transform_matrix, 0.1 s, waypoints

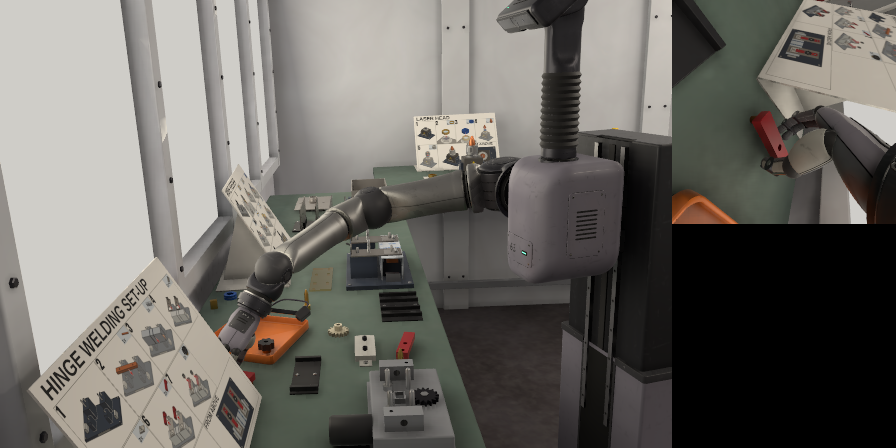R 670 -55 871, 32 -21 -92, 55 83 0, 38, tips 13 14 105, 20 64 105, 5 65 106, -8 34 56. Base. Camera 692 984 1403, -21 -94 -25, -97 23 -5
matrix: -0.767 0.554 0.325 0.670 0.511 0.832 -0.215 -0.055 -0.389 0.001 -0.921 0.871; gripper: 0.038; thumb: 0.013 0.014 0.105; index: 0.020 0.064 0.105; middle: 0.005 0.065 0.106; ring: -0.008 0.034 0.056
base: 0.000 0.000 0.000

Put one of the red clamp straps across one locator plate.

matrix: -0.770 0.550 0.325 0.670 0.507 0.835 -0.214 -0.055 -0.389 0.000 -0.921 0.872; gripper: 0.026; thumb: 0.013 0.024 0.105; index: 0.020 0.056 0.106; middle: 0.005 0.056 0.106
